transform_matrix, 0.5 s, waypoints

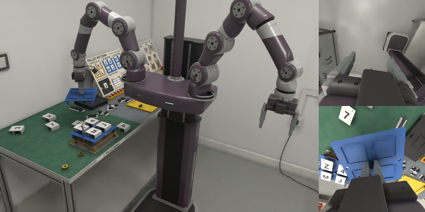R 85 -528 197, 0 0 -100, -82 -57 0, 14. L 173 528 324, 0 0 -100, 0 -100 0, 94. Base. Camera 1167 547 817, -80 -42 -43, -48 88 4
right matrix: 0.574 -0.819 -0.002 0.085 -0.819 -0.574 0.002 -0.528 -0.002 0.001 -1.000 0.197; gripper: 0.014
left matrix: 1.000 0.000 0.000 0.173 0.000 -1.000 0.000 0.528 0.000 0.000 -1.000 0.324; gripper: 0.094
base: 0.000 0.000 0.000

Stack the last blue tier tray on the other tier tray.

right matrix: -0.001 -1.000 0.003 0.197 -1.000 0.001 0.003 -0.395 -0.003 -0.003 -1.000 0.208; gripper: 0.000
left matrix: 1.000 0.000 0.000 0.173 0.000 -1.000 -0.001 0.528 0.000 0.001 -1.000 0.324
